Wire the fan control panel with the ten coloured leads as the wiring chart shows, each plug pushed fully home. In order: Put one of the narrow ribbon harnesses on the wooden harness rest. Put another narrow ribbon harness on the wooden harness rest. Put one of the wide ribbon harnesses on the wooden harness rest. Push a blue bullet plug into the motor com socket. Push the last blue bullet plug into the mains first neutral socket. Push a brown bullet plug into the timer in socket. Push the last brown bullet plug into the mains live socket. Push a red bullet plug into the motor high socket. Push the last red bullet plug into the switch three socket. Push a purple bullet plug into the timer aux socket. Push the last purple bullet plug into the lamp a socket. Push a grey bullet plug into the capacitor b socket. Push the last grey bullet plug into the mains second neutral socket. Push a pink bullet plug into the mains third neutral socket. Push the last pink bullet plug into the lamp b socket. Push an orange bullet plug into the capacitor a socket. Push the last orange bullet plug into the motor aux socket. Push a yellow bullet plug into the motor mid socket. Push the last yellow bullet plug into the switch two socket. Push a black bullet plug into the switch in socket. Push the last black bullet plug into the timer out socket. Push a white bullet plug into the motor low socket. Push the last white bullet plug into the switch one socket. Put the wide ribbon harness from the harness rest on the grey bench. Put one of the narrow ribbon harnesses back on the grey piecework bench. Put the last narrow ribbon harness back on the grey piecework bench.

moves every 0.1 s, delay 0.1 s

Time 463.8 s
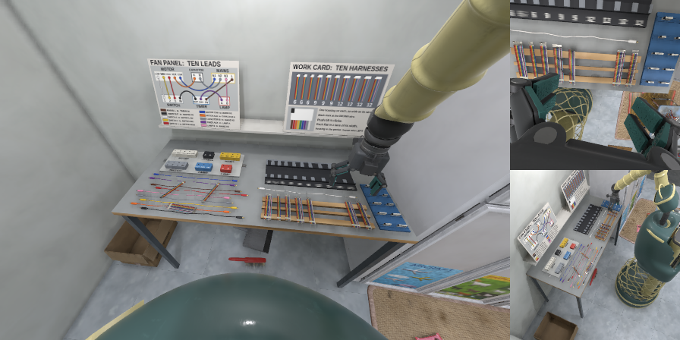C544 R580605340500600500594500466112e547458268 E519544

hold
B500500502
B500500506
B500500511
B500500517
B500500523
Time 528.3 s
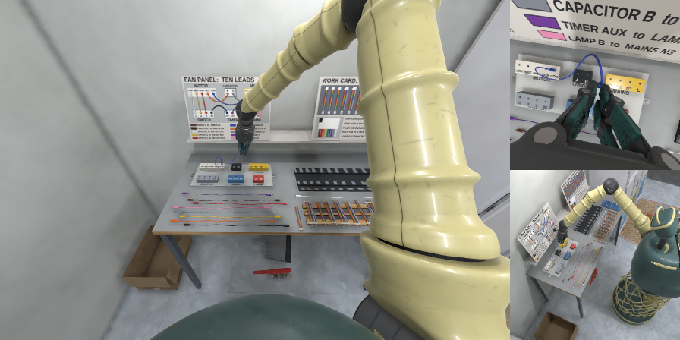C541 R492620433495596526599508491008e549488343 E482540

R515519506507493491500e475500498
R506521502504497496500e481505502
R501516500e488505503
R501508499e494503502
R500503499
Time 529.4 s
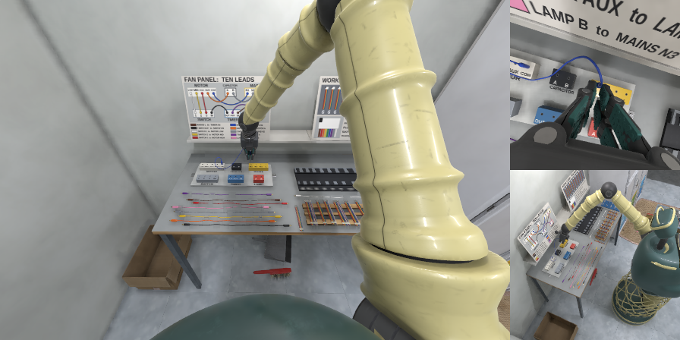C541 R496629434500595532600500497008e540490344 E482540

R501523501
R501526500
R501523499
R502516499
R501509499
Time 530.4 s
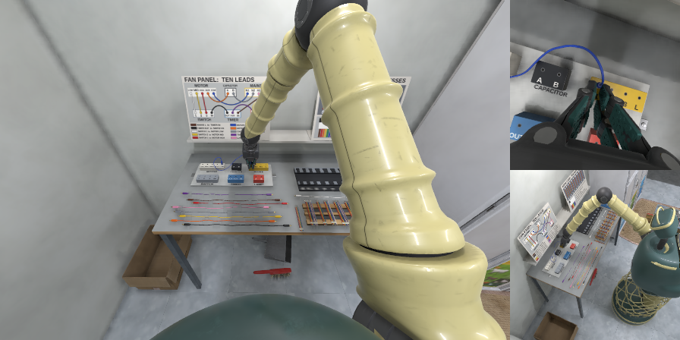C541 R497644435500594533600501499008e534496349 E482540

R501508500
hold
R501507500
hold
hold
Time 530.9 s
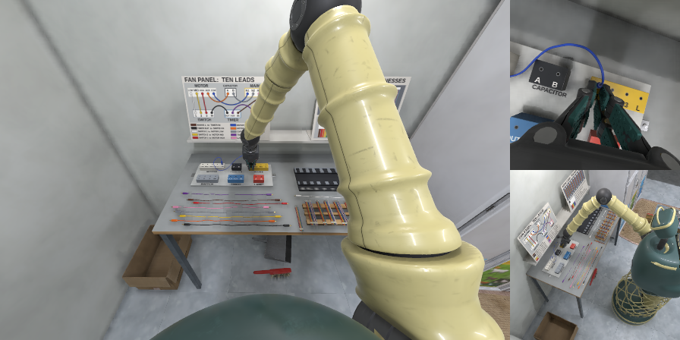C541 R497645435500594534600500499008e532497350 E482540

R500504500
R500501500498500500514
R500500500498500500509
hold
R500498500
hold
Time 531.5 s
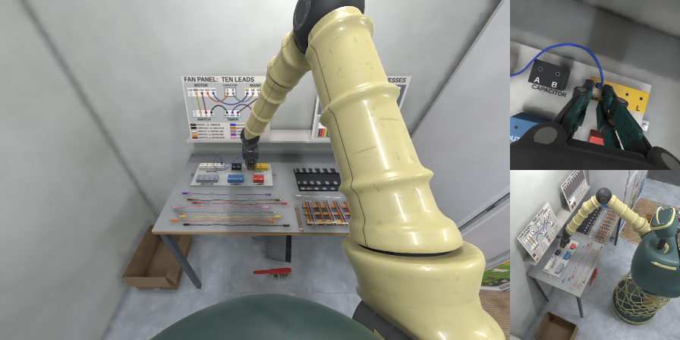C541 R497645434500595532600500499018e533497350 E482540

hold
hold
R500500499
hold
hold
hold
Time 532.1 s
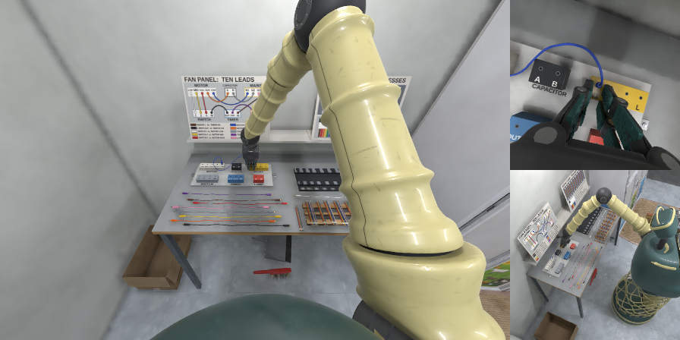C541 R497645434500595532600500499018e534497350 E482540

R500493498e503495497
R499485495e506489493
R499473490e509481486
R500463486e513475480
R500455487e519473477
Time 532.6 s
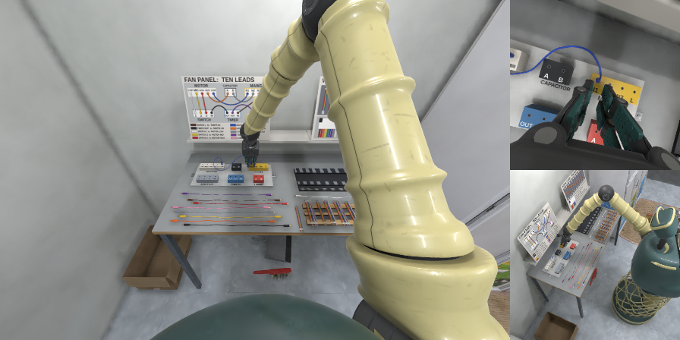C541 R497635430500595532600500499018e537489344 E482540

R499451489e522474477
R500449489499499499500e525476477
R502452486497498497500e526479478
R506466483493494493500
R510484482489490490500
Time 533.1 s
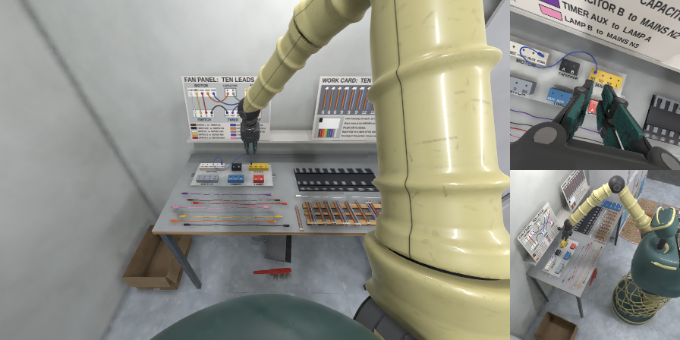C541 R498610423504596528600495503018e550477332 E482540

R514500481485486486500
R517510478482483483500
R518513477481482482500
R517513477481482482500e492516518
R517514479481482481500e487516518
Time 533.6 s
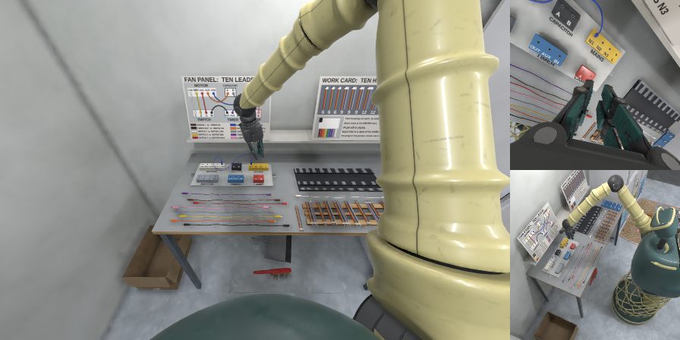C541 R506613412525597505591475534018e553481336 E482540

R517514479481483481522e480516516
R516514478481483481500
R515515478480482481500
R515516479480482482500
R514516480481482482500
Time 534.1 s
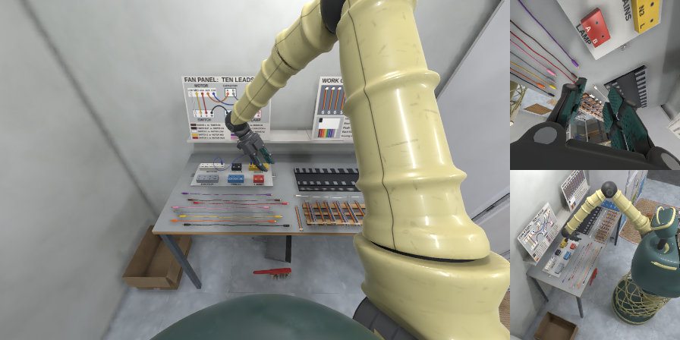C541 R515620400557581486563468571040e543489344 E482540

R514517478481482481500e468520512
R513517478481482481500e468522512
R512519479481482482500e466523510
R512520479482482482500e465524509
R510522479484484483500e467526509
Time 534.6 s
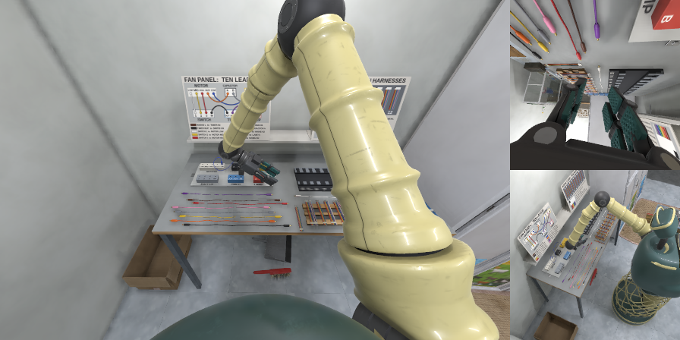C541 R522630389584552486526484595040e526499350 E482540

R508524482486487486500
R506524488490491490500
R504520493494494494500
R502513496
R500506498
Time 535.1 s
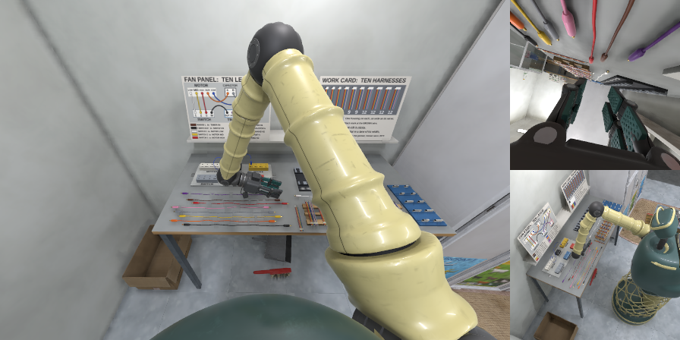C541 R526641382595532495505500600040e512512355 E482540

hold
hold
hold
R500503500500500500476
R500507499
R500512499e500509506
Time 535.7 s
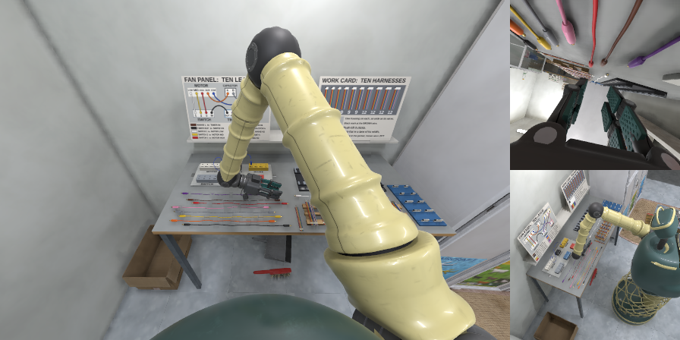C541 R526643382595532495505500600028e511514355 E482540

R500515500
R500513500
R499509500
R499506499
R500505500
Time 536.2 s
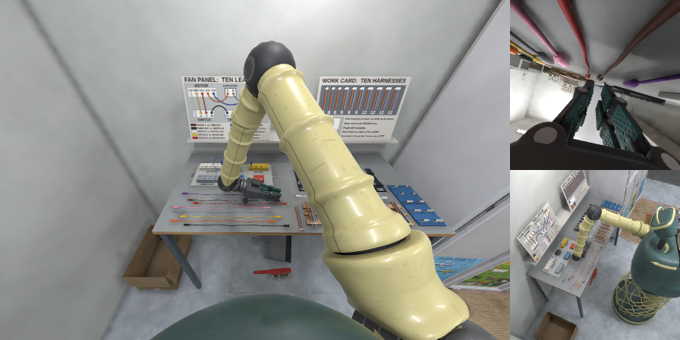C541 R526650381595532495505500600016e510520358 E482540

R500503501
R500501502
R500500502
R500500502
R500502502
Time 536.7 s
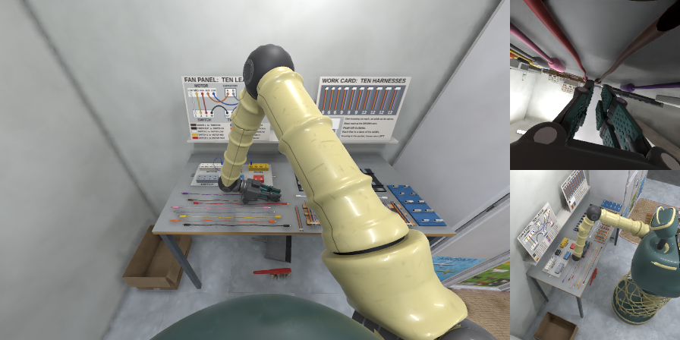C541 R526651382595532495505500600016e509521359 E482540

R500503501
R500503500
R500503499
hold
hold
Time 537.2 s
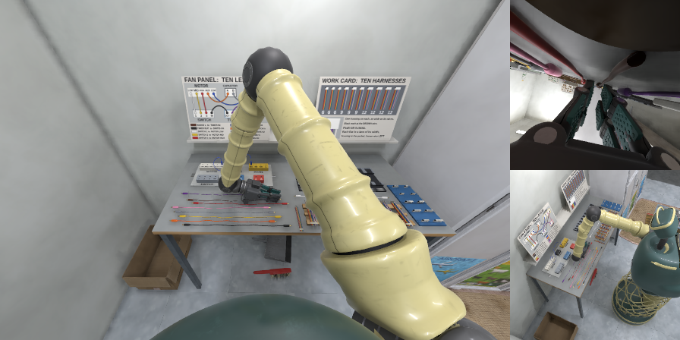C541 R526652383595532495505500600016e509522359 E482540

R500500500500500501492
R500500500500500501492
R500500499500500500489
R500500499
hold
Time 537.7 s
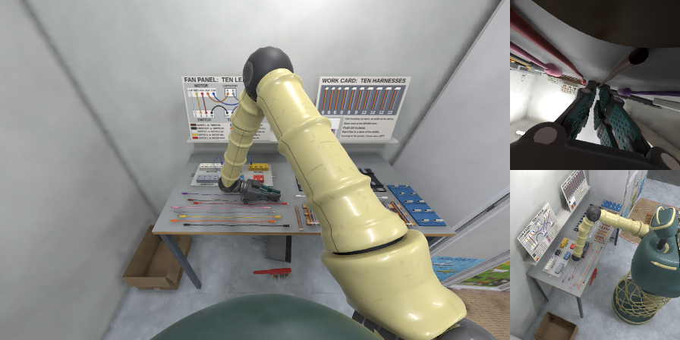C541 R526652382594532495505500600008e509522359 E482540

hold
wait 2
R500495500
R501487500e506490497
R500473500e510478492
R498462501502501501500e512469487
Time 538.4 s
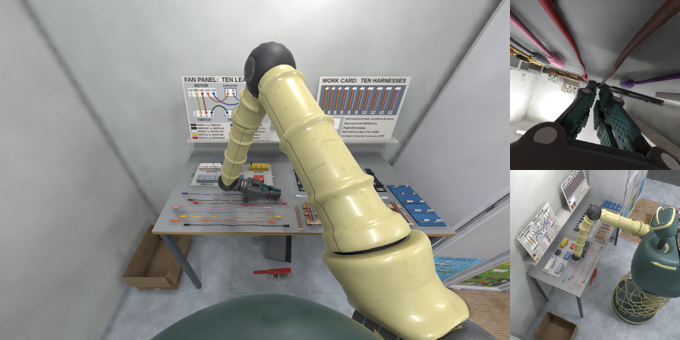C541 R526648382594533495505500600008e510520358 E482540

R494462504505505504500
R490468508508508508500
R486478512512512512500
R483485513515516515500
R482488513517517516500e528482495
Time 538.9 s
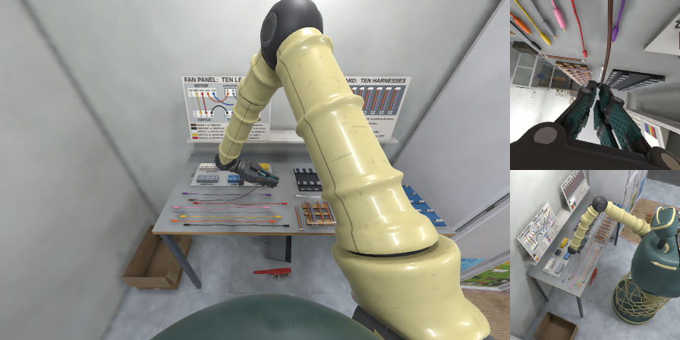C541 R520631387586550487524484596008e521502351 E482540

R481488514518517517500
R480489513518517518500
R479489513518518518500
R478490513518518518500
R478491513518517518500e525484489
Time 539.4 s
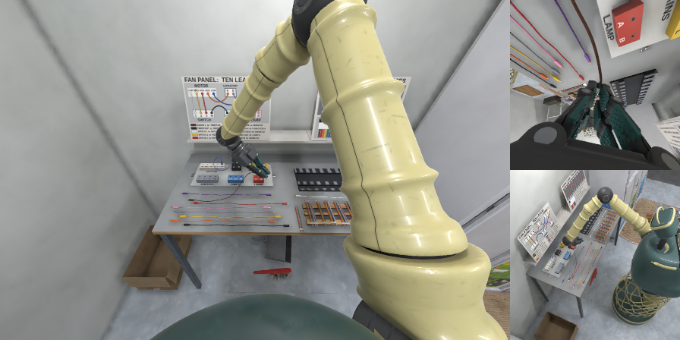C541 R510626394563576484557468576008e532494347 E482540

R478491512518517518500e524484488
R478492511518517518500e520483487
R478492511519517518500e516482486
R478493511519518518500e512483484
R478494512518518518500
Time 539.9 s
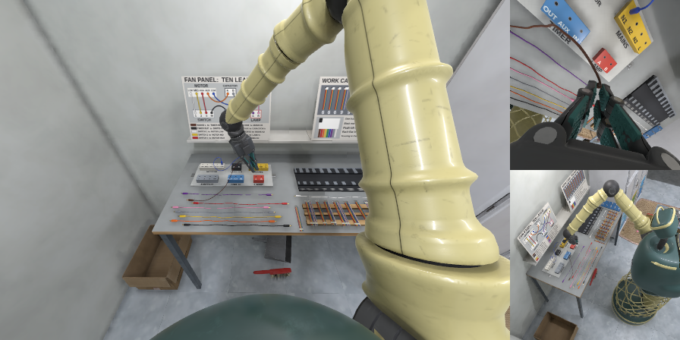C541 R498621401531595499587472540008e542485340 E482540

R478494512518517518500
R478496512518516517500
R479500511517515516500
R483508509514512513500
R488515506510509509500
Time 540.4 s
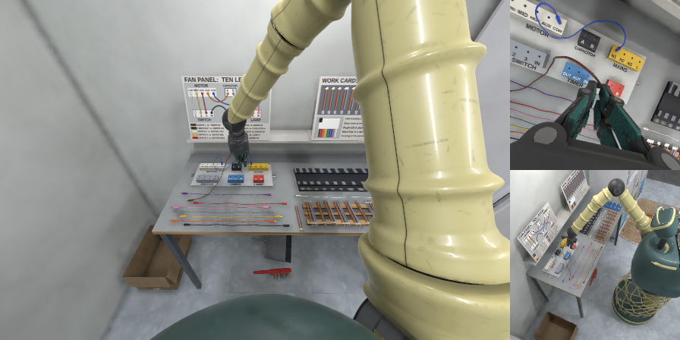C541 R486620408504596527600495503008e534476329 E482540

R493519503506505505500
R498519501
R500513500
R501507500
hold
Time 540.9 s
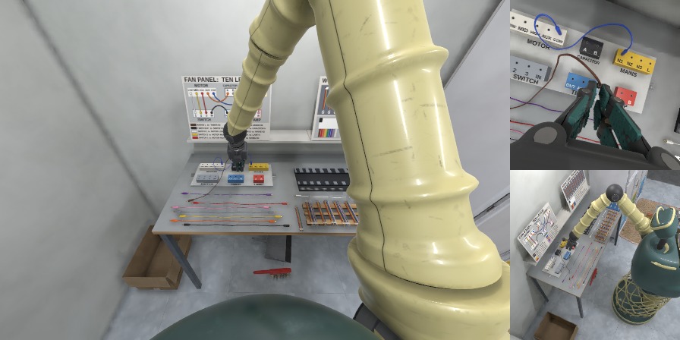C541 R484628409501595532600500498008e525478329 E482540

hold
R500500499
hold
hold
hold
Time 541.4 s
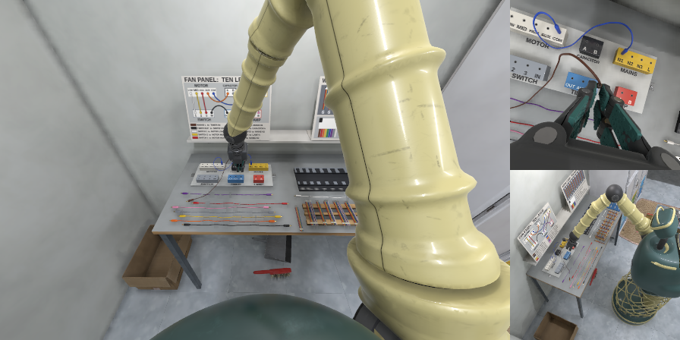C541 R484628409501595532600500498008e524479329 E482540

hold
hold
hold
R499502500
R499507501
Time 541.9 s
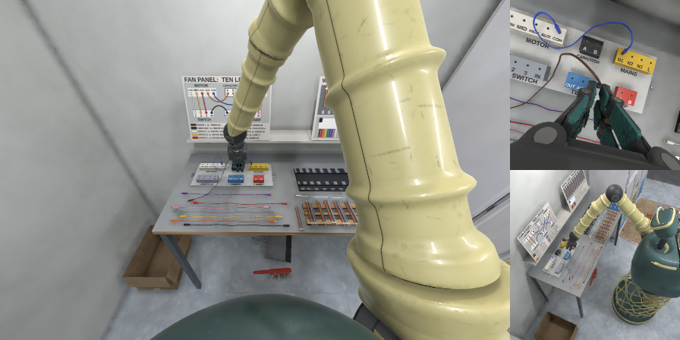C541 R484628409501595532600500498008e524479329 E482540

R499515501e492508507
R498523501e487512509
R498527500501501501500e481514509
R499525500e480513507
R499518499500500500500e485510505
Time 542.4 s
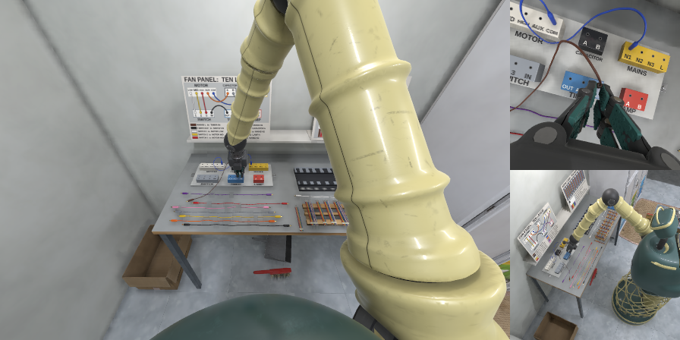C541 R483639410500595533600500497008e519484333 E482540

R500511500e491507503
R500508500
R500507500
R499508500
R499509500
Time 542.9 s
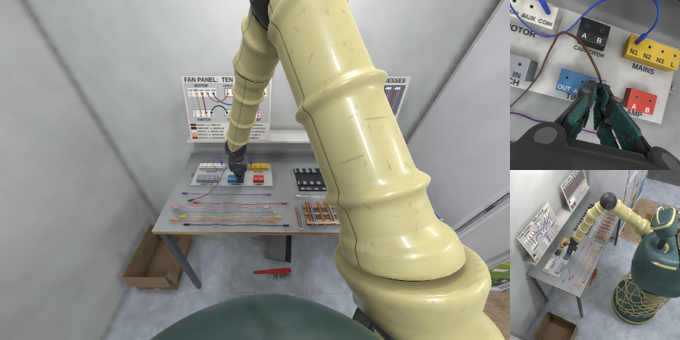C541 R483644410501594533600500497008e513488335 E482540

R499509501
R499507501
hold
hold
hold
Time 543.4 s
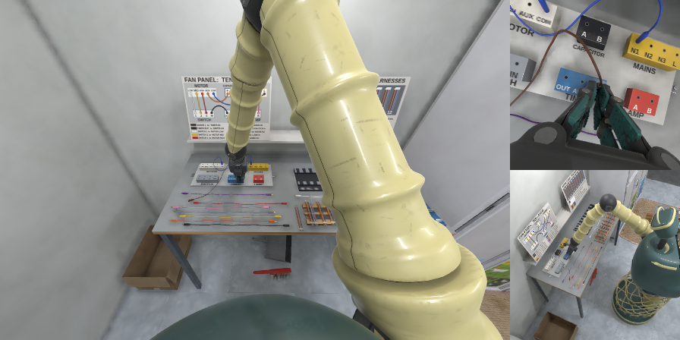C541 R484645410501594534600500497008e510488335 E482540

R499504501
R499502501498500500514
R499500501499500501509
hold
R500498499
hold
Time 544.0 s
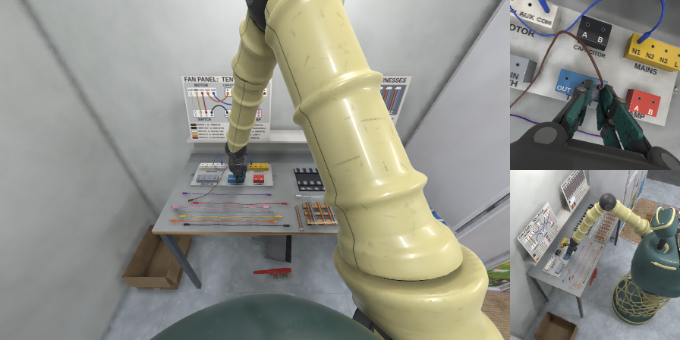C541 R483645410500594533600501497017e512488335 E482540

hold
hold
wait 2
R500493497
R500485494
R500473490
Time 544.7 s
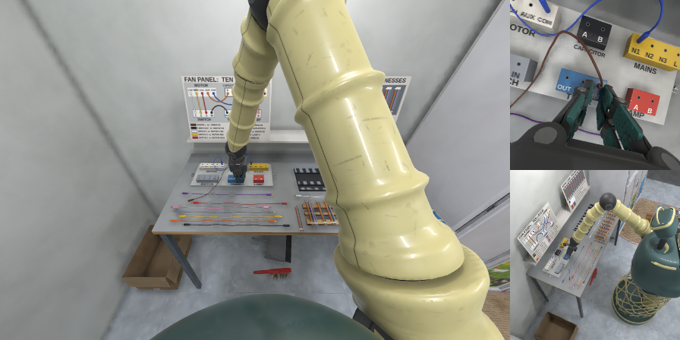C541 R483643409500594533600501497017e514486333 E482540

R500464488
R499454488e532472479
R499449488499500500500
R498448487498501501500
R495453486496502502500
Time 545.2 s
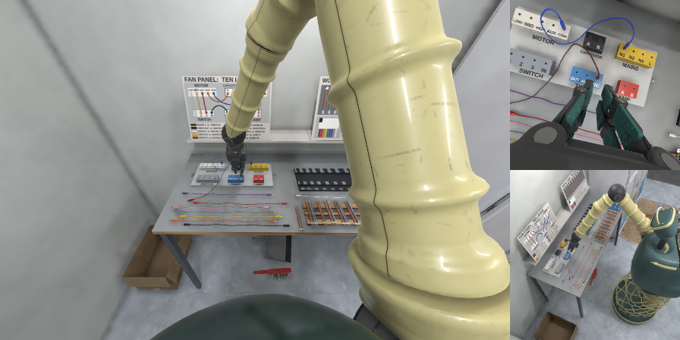C541 R483623404500594533600501497017e525474324 E482540

R486469486491505505500
R477487487485509509500
R471503490480512513500e543525540
R467511491478514515500e540535549
R465514490477515516500e535541550
